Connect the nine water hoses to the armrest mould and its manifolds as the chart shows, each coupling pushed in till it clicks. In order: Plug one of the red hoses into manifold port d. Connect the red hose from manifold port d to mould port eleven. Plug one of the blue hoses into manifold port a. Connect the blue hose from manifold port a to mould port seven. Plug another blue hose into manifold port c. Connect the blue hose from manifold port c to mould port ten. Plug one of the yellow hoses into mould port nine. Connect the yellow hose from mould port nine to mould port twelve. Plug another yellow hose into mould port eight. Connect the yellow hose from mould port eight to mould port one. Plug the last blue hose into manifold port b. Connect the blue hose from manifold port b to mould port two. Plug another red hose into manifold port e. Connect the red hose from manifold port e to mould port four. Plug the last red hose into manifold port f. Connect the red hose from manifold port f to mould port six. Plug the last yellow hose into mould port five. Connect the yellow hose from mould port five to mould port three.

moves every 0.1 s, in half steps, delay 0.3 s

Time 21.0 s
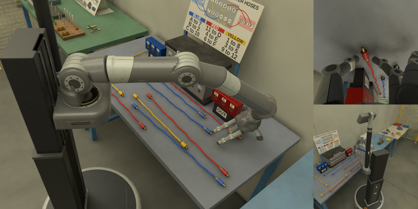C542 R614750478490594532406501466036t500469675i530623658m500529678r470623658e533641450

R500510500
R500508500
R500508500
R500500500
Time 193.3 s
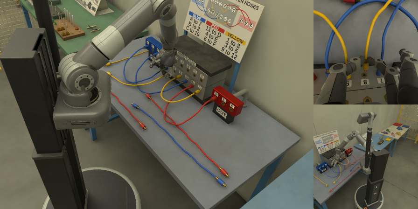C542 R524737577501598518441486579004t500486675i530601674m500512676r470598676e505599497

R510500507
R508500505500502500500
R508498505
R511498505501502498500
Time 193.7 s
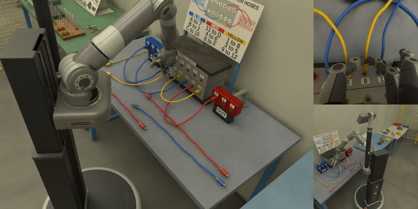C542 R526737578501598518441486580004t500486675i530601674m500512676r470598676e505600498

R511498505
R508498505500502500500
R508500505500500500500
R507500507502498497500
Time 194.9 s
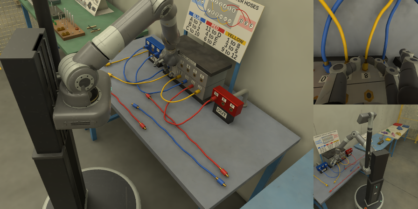C542 R530736581506597522439486578004t500486675i530601674m500512676r470598676e504600499

R524494518
R522496517
R526496519
R502502501500500500500
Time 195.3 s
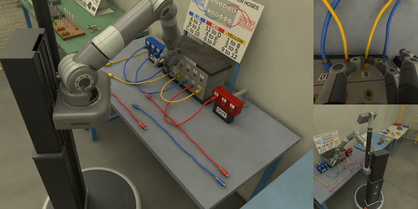C542 R531736582506597521439487578004t500486675i530601674m500512676r470598676e505601499

R502500501502500497500
hold
R503498502503498499500
hold
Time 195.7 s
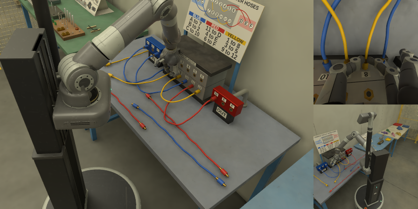C542 R531737582506598521439487578004t500486675i530601674m500513676r470598676e504601499

hold
R500496500502498497500
R498496499
hold
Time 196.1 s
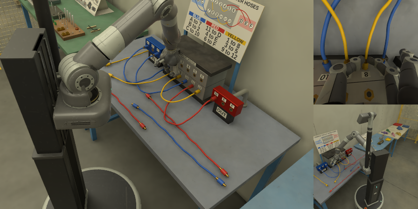C542 R531736582506597522439486578004t500486675i530601674m500512676r470598676e505601499

R498498499
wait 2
R497498498t500523488i500501499m500467481r500503498
R497496498t500510494i500510493m500483492r500512493
R495494497t500494499i500515490m500504500r500523485
R495492497t500488501i500516489m500512502r500520486
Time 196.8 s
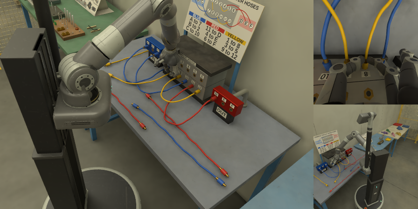C542 R531736582507597523438486577004t500486675i530601674m500512676r470599675e504600499

R493486493t500488501i500515489m500514502r500515488
R489478491500502500500i500510492r500505496
R474456488497510501500t500496500m500504500r500505496
R455436488496518502500t500499500r500503497
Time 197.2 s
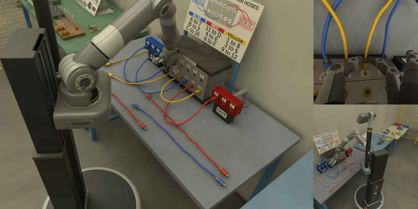C542 R530734581507597523438486577021t500477676i530619662m500521678r470619662e503598498

R436432496495524504500
R421442504493530503500i500502498r500503497
R416456512492534505500
R411468516492534505500
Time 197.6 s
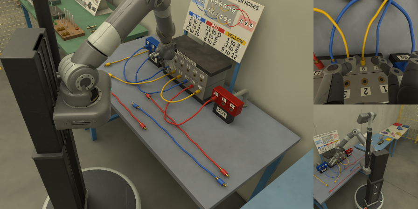C542 R521722579509598520448487584029t500473676i530623659m500525678r470622660e494587496

R414480515492534505500i500503497
R416490515492534505500
R419496514493534507500
R419498514495534508500
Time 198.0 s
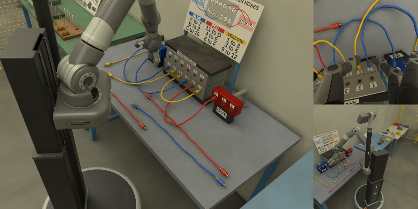C542 R502715582510599513472490595029t500473676i530623659m500525678r470622659e479580502

R422500514496534507500
R422500514496532507500
R420500513496532507500
R420504513496534507500
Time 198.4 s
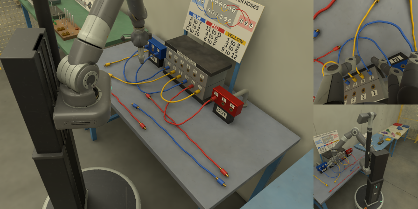C542 R484715585508599507499493600029t500473676i530623659m500525678r470622659e470579508

R420514512497534508500
R420526512497534508500
R423544512497534508500
R427558512500532507500
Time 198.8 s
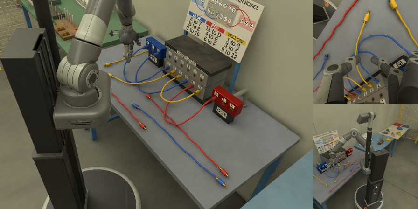C542 R466716587504600502525497597029t500473676i530623659m500525678r470622659e462580513

R434570510500530507500
R445574507500526507500
R463570505501518506500
R479558503503510502500
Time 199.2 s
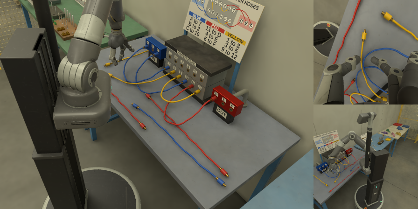C542 R450728590499600500549501587029t500473676i530623659m500525678r470622659e457587522

R493542500
R498526499
R501510498
R501502498
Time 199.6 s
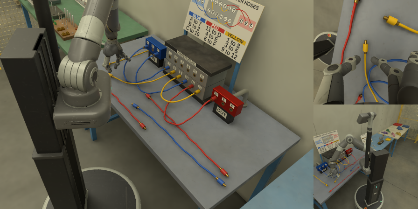C542 R445741591497600501557501582029t500473676i530622659m500525678r470622659e454595529

hold
hold
R500508500
R499518497
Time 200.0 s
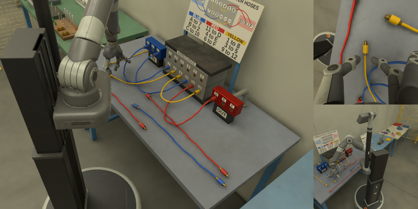C542 R445743591497600501556501583029t500473676i530622659m500525678r470622659e455596529

R499528497499498502500
R499534497
R501532498
R500524500
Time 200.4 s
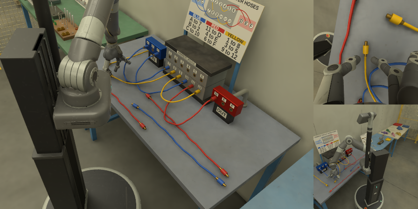C542 R445746591496600501556501583029t500473676i530622659m500525678r470622659e455598531

R500516500
R500508500
R501504498
hold
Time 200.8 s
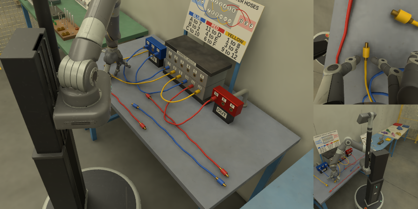C542 R445752591496600501556502583029t500473676i530622659m500525678r470622659e455602533

hold
R501502498497500501500t500505500i500502498m500496501r500502498
hold
R500504500496500502500t500505500
R500506500494500506500t500505500m500495500
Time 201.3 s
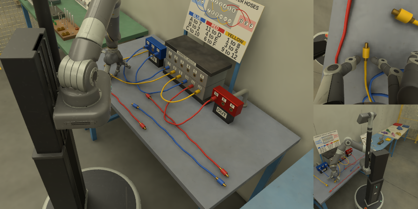C542 R445752591496600500556502583028t500474676i530622659m500524678r470622659e456603534

R498506499491500506500t500505500m500495500
R498508499492500505500t500505500m500495500
R499508497495500504500t500505500m500496500
Rt500505500m500496501
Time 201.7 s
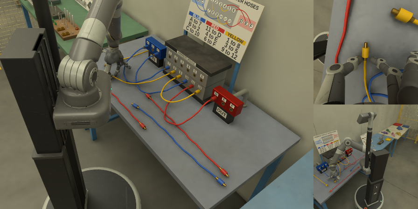C542 R445752591493600497556507583017t500480676i530621660m500520678r470621660e458605534

R498506496t500505500m500497501
Rt500501499m500501500
Rt500510495i500501499m500486494r500501499
Rt500520490i500498502m500471485r500498502
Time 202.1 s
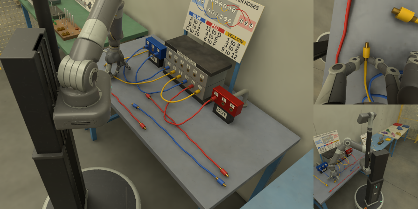C542 R445752591492600495555509583008t500484676i530621660m500515678r470621660e459606534

Rt500527486i500494505m500462478r500494505
Rt500526486i500492506r500492506
R498500499500500500500i500492506r500492506
R497484498507500497500i500493505r500494505
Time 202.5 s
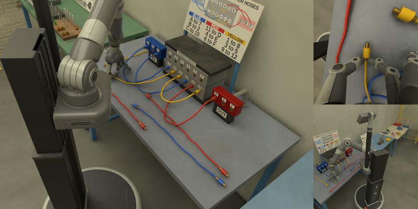C542 R445753591492600495555509583004t500486675i530619662m500514676r470619662e459606534

R497460498512502493500i500493504r500494504
R505432496510508495500i500494504r500496503
R516418494506516499500i500495503r500498501
R527426491501526503500i500494503
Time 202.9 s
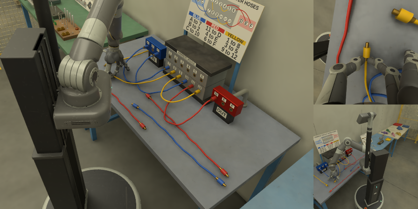C542 R445749591494600499556504583004t500487675i530609669m500514676r470610669e457601532

R533444490499534504500i500497502
R536458488501536506500i500497502
R536462488504536505500i500497501
R540468486504538505500i500499500
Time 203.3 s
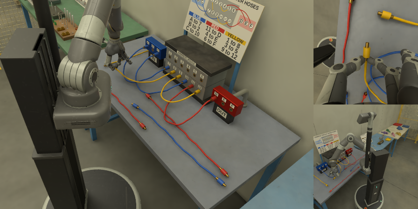C542 R450734589494600503570502571004t500487675i530602673m500513676r470604673e458589523

R542470487504538505500i500499500
R544474488504536505500i500497501
R546478485504536505500
R549482484507536504500i500496502
